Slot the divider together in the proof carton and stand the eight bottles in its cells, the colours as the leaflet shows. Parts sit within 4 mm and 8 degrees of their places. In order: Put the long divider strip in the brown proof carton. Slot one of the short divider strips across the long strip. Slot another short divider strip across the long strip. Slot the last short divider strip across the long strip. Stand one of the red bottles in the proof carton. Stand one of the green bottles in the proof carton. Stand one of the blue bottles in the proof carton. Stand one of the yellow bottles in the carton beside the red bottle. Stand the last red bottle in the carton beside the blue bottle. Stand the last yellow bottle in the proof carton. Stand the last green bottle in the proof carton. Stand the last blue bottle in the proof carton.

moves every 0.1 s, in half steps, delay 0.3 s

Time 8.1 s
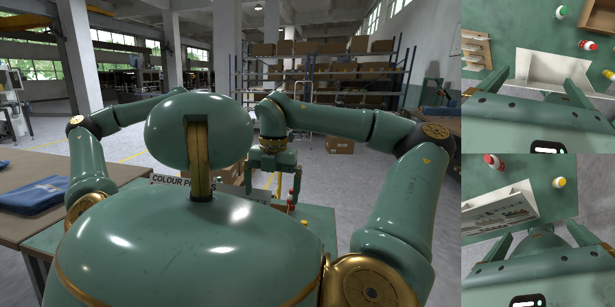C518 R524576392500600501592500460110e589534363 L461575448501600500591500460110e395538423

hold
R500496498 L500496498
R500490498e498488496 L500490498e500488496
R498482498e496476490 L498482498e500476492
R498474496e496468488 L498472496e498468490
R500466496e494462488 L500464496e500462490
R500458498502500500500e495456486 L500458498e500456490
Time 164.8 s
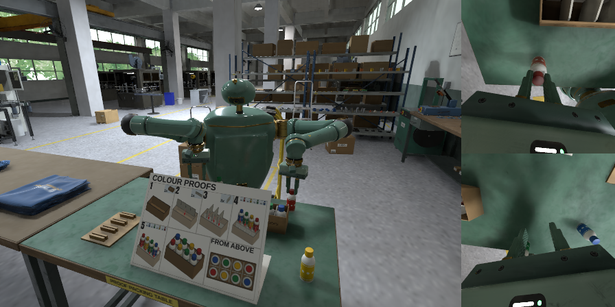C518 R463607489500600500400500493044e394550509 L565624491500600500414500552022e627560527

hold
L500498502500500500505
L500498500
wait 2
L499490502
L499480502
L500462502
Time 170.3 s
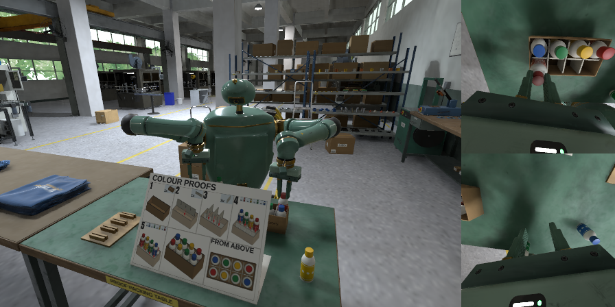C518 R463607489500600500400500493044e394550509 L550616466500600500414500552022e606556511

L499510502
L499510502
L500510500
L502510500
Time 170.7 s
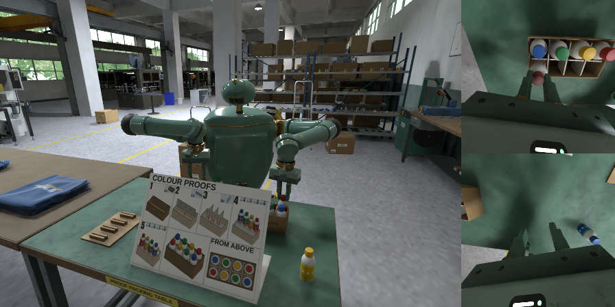C518 R463607489500600500400500493044e394550509 L550619466500600500414500552022e607558511

L500508502
L499508502
L499510502
L500508502
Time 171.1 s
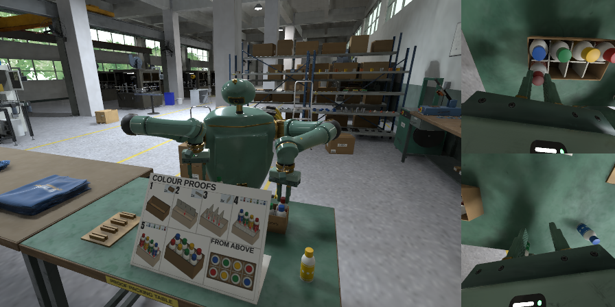C518 R463607489500600500400500493044e394550509 L550621466500600500414500552022e607559511

L500506502
L500504500
L500504500
L500504500
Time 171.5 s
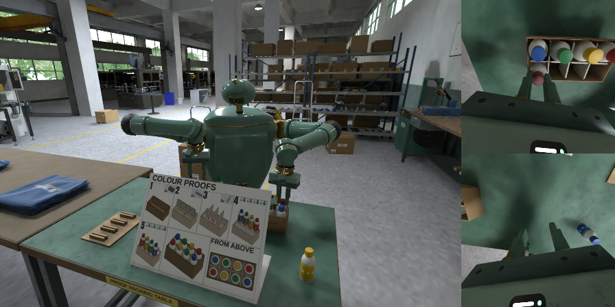C518 R463607489500600500400500493044e394550509 L550623466500600500414500552022e607560511

L500500500
hold
hold
hold
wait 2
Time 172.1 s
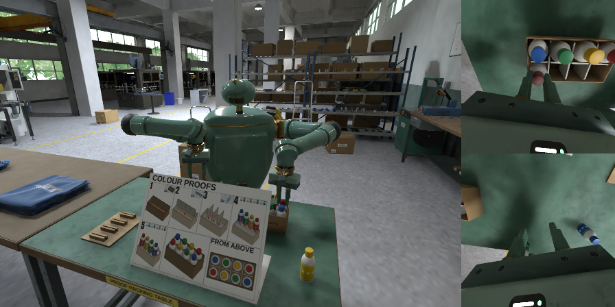C518 R463607489500600500400500493044e394550509 L550623466500600500414500552022e607561511

L500500500500500500514
L500500500500500502512
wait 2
L500498502
L499488502
L499474502
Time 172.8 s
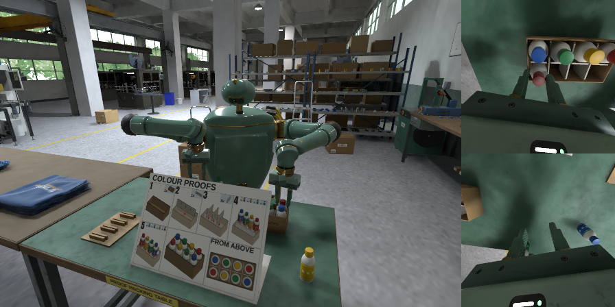C518 R463607489500600500400500493044e394550509 L550624466499600501414499552034e607561511

L499460502500500498503
L499452502500500500511
L499454502
L500466502
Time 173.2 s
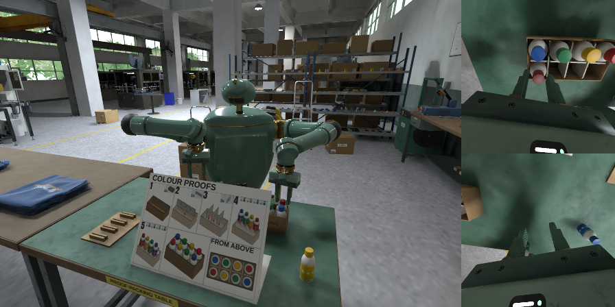C518 R463607489500600500400500493044e394550509 L550621466499600500414499552034e607559511

L500478500
hold
hold
hold
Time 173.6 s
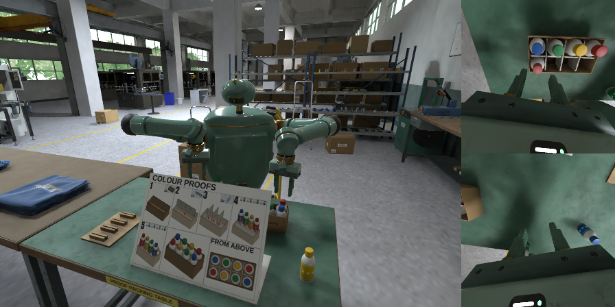C518 R463607489500600500400500493044e394550509 L550612467499600500414499552045e606554512

hold
L500498502 B500500499
L502498501500498500500 B500501498
L503498503 B500502497
L505500505500498500500 B500502495
L505500505 B500503494
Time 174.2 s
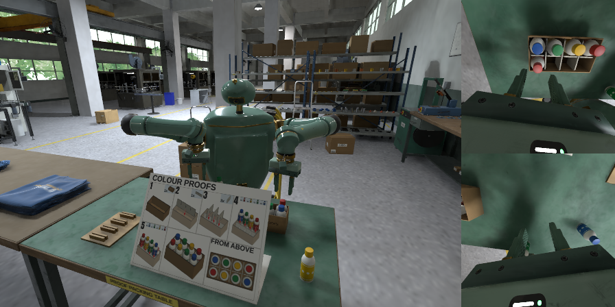C518 R463607489500600500400500494044e394550509 L550611466499600500415499552045e606553512

L505500503500496498500 B500504493
L507498504 B500504492
L508498506500496500500 B500504491
L508500508500496500500 B501505489
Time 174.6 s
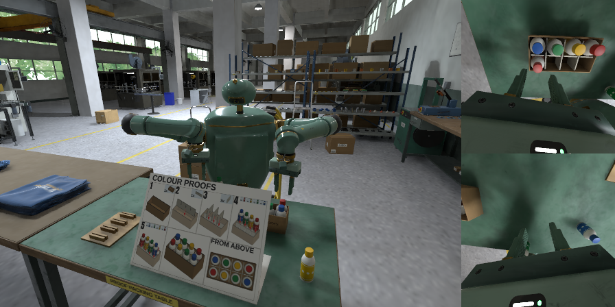C518 R463607490500600500400500495044e394550511 L550611467499600501414499552045e607553511

L510500508500496500500 B501506488
L512500505500494500500 B500506487
L511498509500494500500 B500507486
L511498509500494500500 B500507485
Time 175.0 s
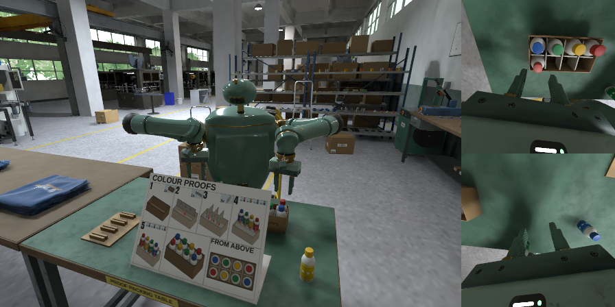C518 R462607492500600500400500498044e394550515 L550611467500600500414499552045e608553510

L513500508500494500500 B501507484
L511500509500494500500 B501508483
L514498510500492500500 B500509482
L515498512500492500500 B500509481
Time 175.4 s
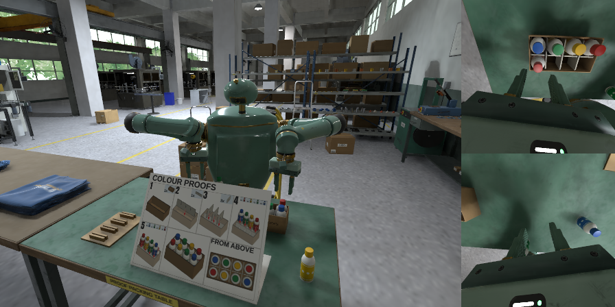C518 R461607494500600500400500502044e393550520 L550611467499600500414499551045e610552507

L515498511500492500500 B501509480
L517500510500492500500 B501510480
L517500510500492500500 B501510479
L518498512500492500500 B500510478
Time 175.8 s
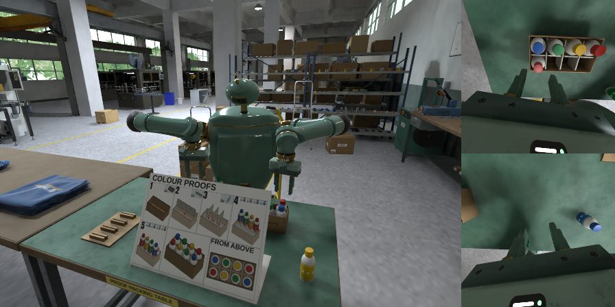C518 R459607497500600500400500508044e394550527 L550611467499600500414500551045e612551504

L517498512500492500500 B500511478
L518498514500490500500 B501511477
L520500513500490500500 B501511477
L517500511502490499500 B501511477
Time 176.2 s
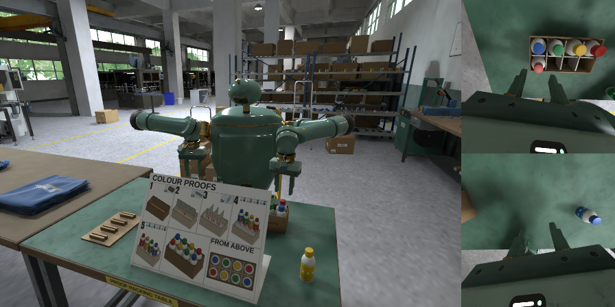C518 R458607501500600500401500514044e394550534 L550611466499600500414499552045e615551499

L518498513502490499500 B501512476
L519498514500490500500 B501512475
L520500514500490500500 B500511475
L519500512500490500500 B500511476
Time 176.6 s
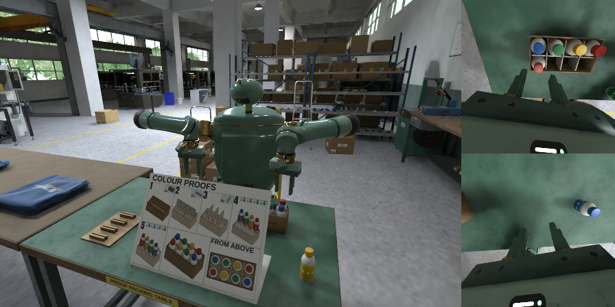C518 R457607505500600500402500521044e395550543 L550611467499600500414500551045e617550495

L519498514500492500500 B501512476
L521498513500492500500 B501512475
L521500512500490500500 B501512475
L518500514500490500500 B501512475
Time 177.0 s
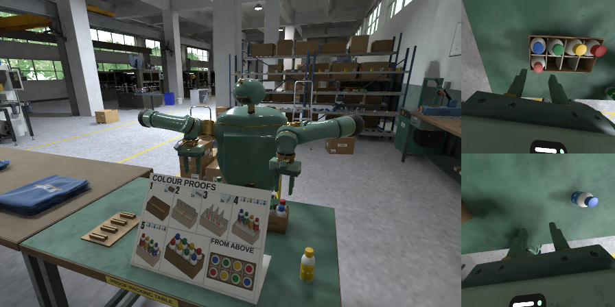C518 R455607509500600500404500528044e397550552 L550611467499600500414500551045e619550489

L518500514500490500500 B501511476
L520498512502490499500 B501511476
L519498510502490499500 B500511477
L517500511500490500500 B500511477
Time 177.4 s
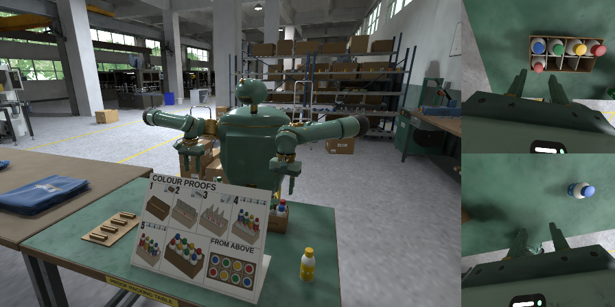C518 R455607514500600500407500535044e400550561 L550611467499600500414499551045e621549483

L517500514500492500500 B501511477
L516498512500492500500 B501511477
L517498509500492500500 B501510478
L517498512500492500500 B501510480
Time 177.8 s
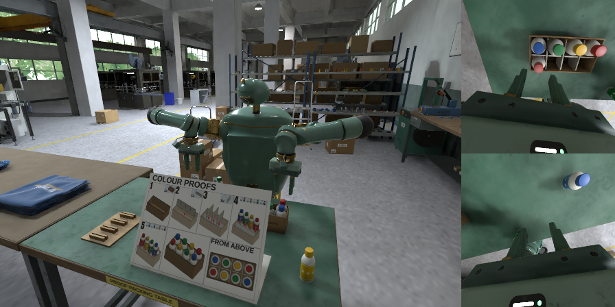C518 R454607518500600500409500542044e403550569 L550611467499600500414499551045e622549478

L516500513500492500500 B500510480
L517500511500492500500 B500509480
L516498509500492500500 B501509481
L513500509501492499500 B501509482
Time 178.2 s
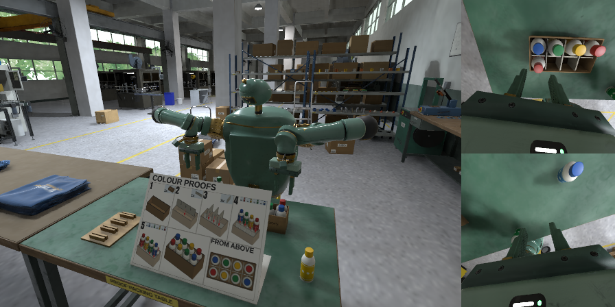C518 R454607522500600500412500548044e406550576 L550611466499600500414499552045e622548472

L512500508501494498500 B500508483
L513498509500494500500 B500507484
L512498510500494500500 B501507486
L509500508500494500500 B501507486
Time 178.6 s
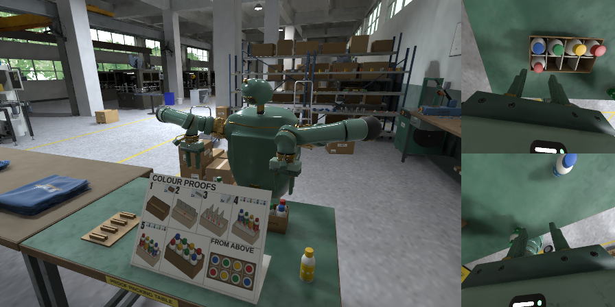C518 R454607526500600500415500553044e410550583 L550611466499600500414499551045e622548468

L511500506 B500506487
L509498507500496500500 B500506489
L510498507500496500500 B500505489
L509500504500496500500 B500504490
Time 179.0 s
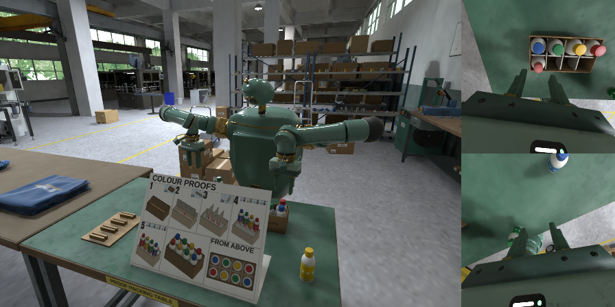C518 R454607529500600500418500557044e413550588 L550611466499600500414499551045e622548464

L506500505500496500500 B500504492
L505500504 B500504493
L505500503500498500500 B500503494
L503498502 B500502496
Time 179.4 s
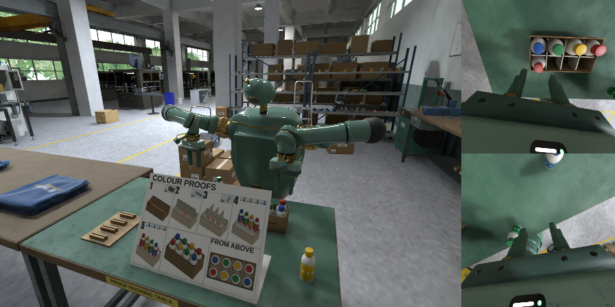C518 R455607531500600500420500560044e415550591 L550611466499600500414499552045e622549461

L502498501500498500500 B500501497
hold
hold
L501498503
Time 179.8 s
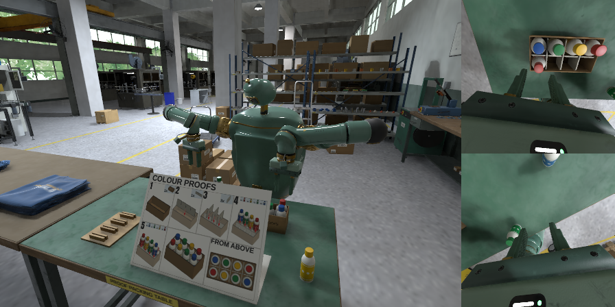C518 R455607532500600500421500561044e416550593 L550611466499600500414499552045e622549459

hold
hold
hold
E510502
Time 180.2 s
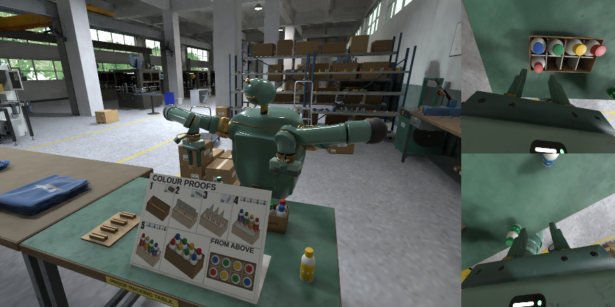C518 R455607532500600500421500561044e416550593 L550611467499600500414499551045e622549459

E536505
E568509
E596513
E606514
E598513
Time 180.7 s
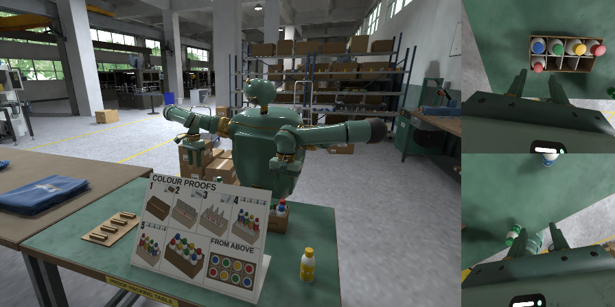C518 R455607532500600500421500561044e416550593 L550611467499600500414499552045e622548459

E569509
hold
hold
hold
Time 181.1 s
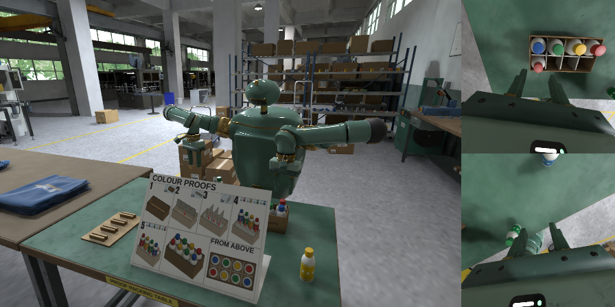C518 R455607532500600500421500561044e416550593 L550611467499600500414499552045e622549459

hold
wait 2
L502500499
L505500490
L510500475
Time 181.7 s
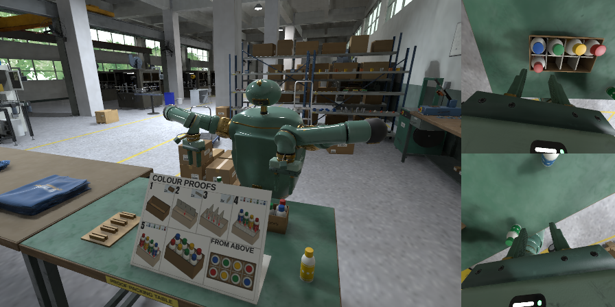C518 R455607532500600500421500561044e416550593 L550611467499600500414499552045e622549459

L518500457
L523502442
L529504429
L533504419500500500503
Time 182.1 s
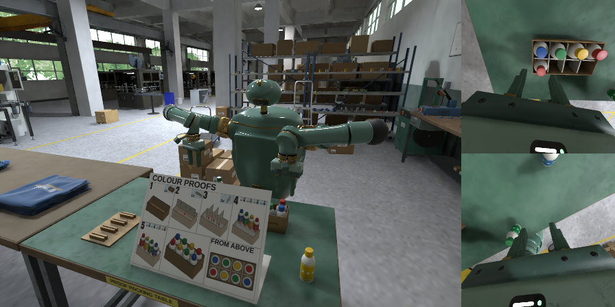C518 R455607532500600500421500561044e416550593 L552611463499600500414499552045e623549460

L535502416
L533500417
L528498415497500499500
L520498411
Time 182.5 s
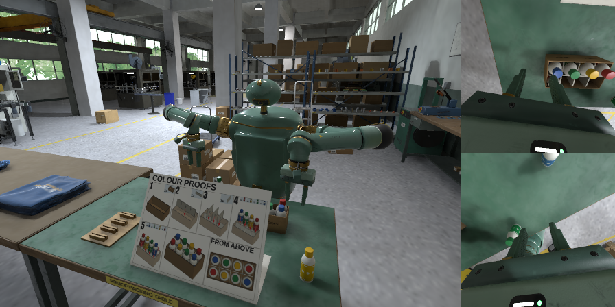C518 R455607532500600500421500561044e416550593 L558612446499600501414499552048e629554461

L509502411
L496504412
L483502415
L473500418
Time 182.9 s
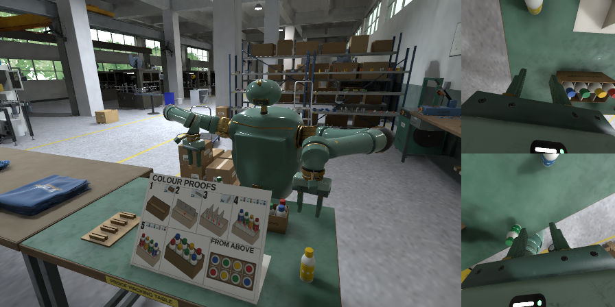C518 R455607532500600500421500561044e416550593 L564612427499600501414499552048e629557460

L470504421
L470510426
L473526440
L482540458
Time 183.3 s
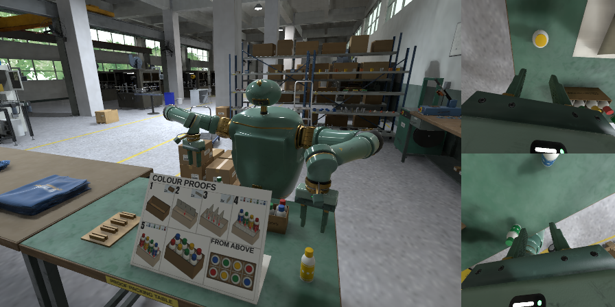C518 R455607532500600500421500561044e416550593 L560613409499600501414499552048e618557455

L489538476
L495530493497500499496
L497524499
L498518501498500501496
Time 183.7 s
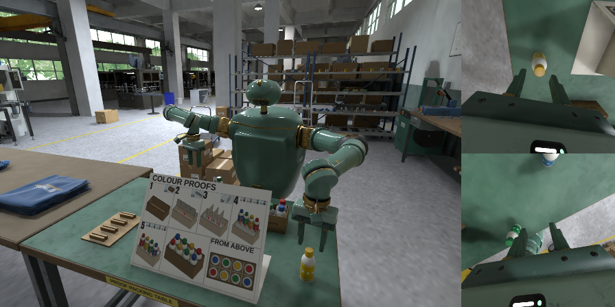C518 R455607532500600500421500561044e416550593 L556619397500600501414499552048e604562451

L498510501
hold
hold
hold
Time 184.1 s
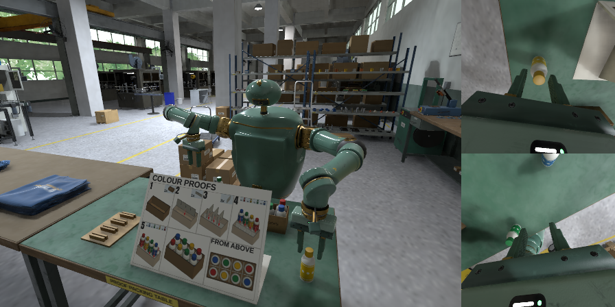C518 R455607532500600500421500561044e416550593 L555624396500600500414500552044e602564451

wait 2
L500498500500500500496
hold
L501500502500500500496
L501500502
L501498502500500500496
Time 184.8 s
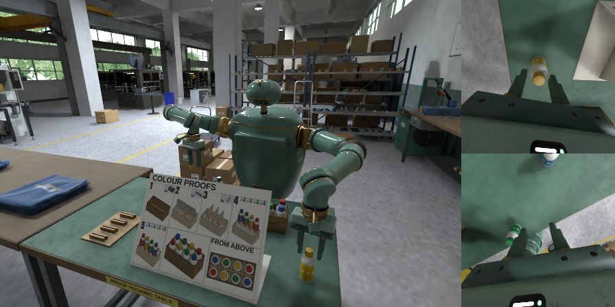C518 R455607532500600500421500561044e416550593 L555624396500600500414500552040e602565451

hold
L500498500500500500496
hold
L501500502500500500496
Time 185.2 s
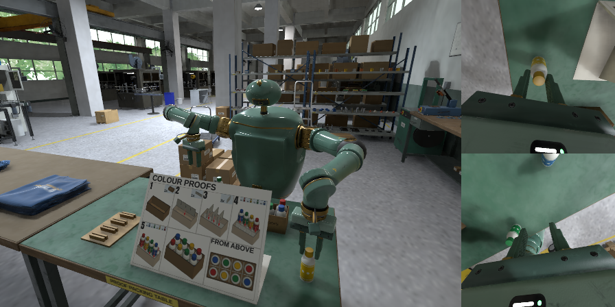C518 R455607532500600500421500561044e416550593 L555624396500600500414500552032e602565451

hold
L500498500500500500496
L500498500
L501498502500500500496
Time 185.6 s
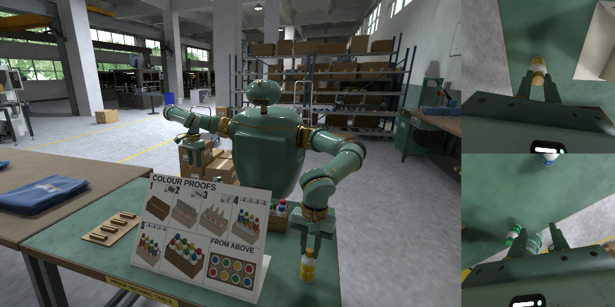C518 R455607532500600500421500561044e416550593 L555624396500600500414500552024e602565451

hold
L500498500500500500496
L500500500
L501500502500500500505
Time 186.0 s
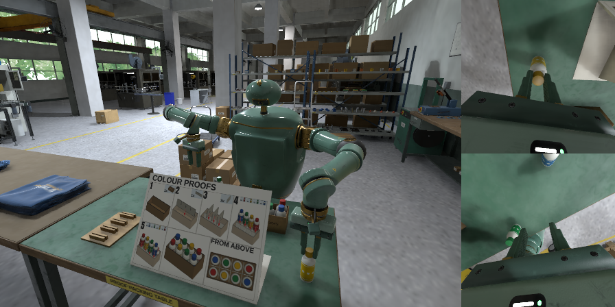C518 R455607532500600500421500561044e416550593 L555624396500600500414500552022e602565451

hold
hold
L500486500
L501472502e501480504
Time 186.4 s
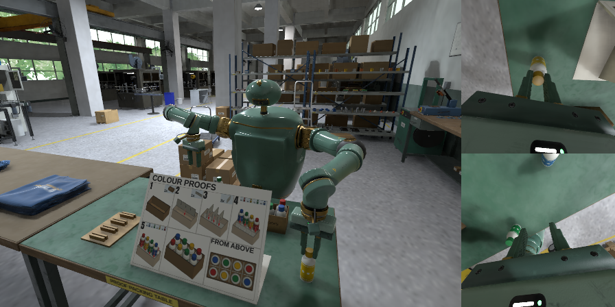C518 R455607532500600500421500561044e416550593 L555624396500600500414500552022e602565451

L504456509
L507446519
L512446538
L519450557
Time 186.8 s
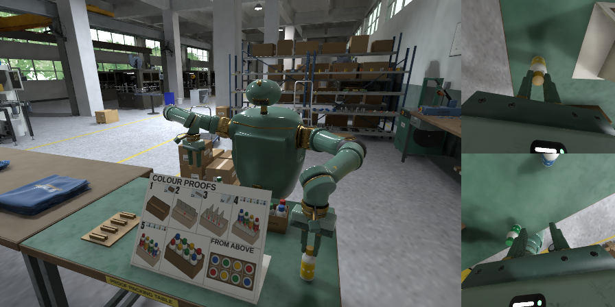C518 R455607532500600500421500561044e416550593 L555622396500600500414500552022e602563451

L522450564
L520448565
L519448568
L520452569
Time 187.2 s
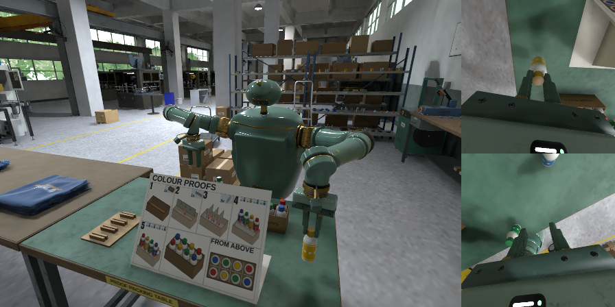C518 R455607532500600500421500561044e416550593 L557610404500600499414500552022e611556454

L512458572
L501466575
L487476578
L474484578
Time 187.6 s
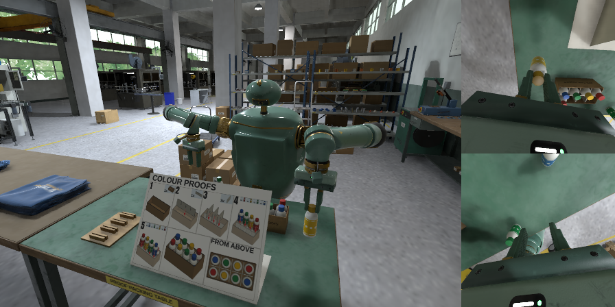C518 R455607532500600500421500561044e416550593 L562599419499600499414500552022e622551458

L463490578
L454494577
L453498578
L456500576
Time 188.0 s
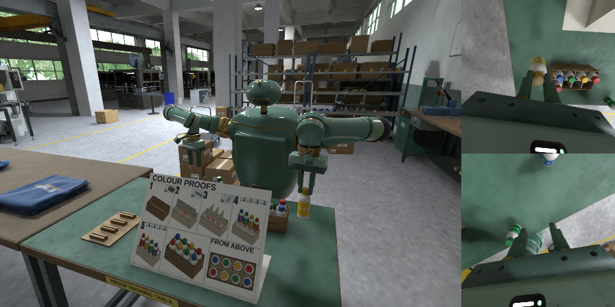C518 R455607532500600500421500561044e416550593 L559594435500600499414500552022e626547461

L461500577
L463500578
L460506575e462470502
L462514568
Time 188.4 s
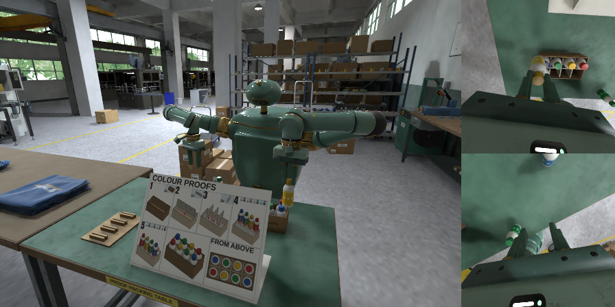C518 R455607532500600500421500561044e416550593 L549593451500600500414500552022e621542461

L474532544
L489548521
L498546507
L501532504
